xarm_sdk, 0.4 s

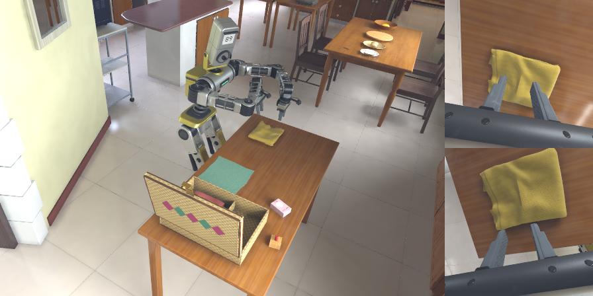R 312 153 158, 22 10 -97, 0 -100 -10, 40. L 460 155 169, -3 9 -100, 0 -100 -9, 40. Base. Camera 965 -1698 1287, -35 72 -60, 87 49 8
right.set_servo_cartesian([311.9, 153.4, 157.8, -174.2, -12.7, -1.1])
right.set_gripper_position(311)
left.set_servo_cartesian([460.3, 155.2, 169.5, -174.7, 1.5, 0.1])
left.set_gripper_position(310)
base.move(0.0, 0.0, 0.0)

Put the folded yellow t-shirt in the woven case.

right.set_servo_cartesian([310.9, 121.2, 174.9, -179.9, -14.1, -0.1])
left.set_servo_cartesian([461.9, 123.7, 190.5, -180.0, -0.1, 0.1])
base.move(0.1, 0.0, 0.0)
